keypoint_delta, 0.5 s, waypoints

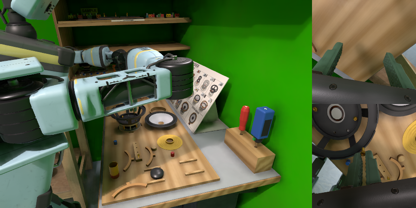R -110 353 731, -1 100 0, 99 1 -12, 7. L -207 386 1035, 0 100 0, -73 0 -69, 72. Base. Camera 505, -1 42 91, 100 3 0

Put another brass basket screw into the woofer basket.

R483536603510500510490499495 L500500500 B500500500
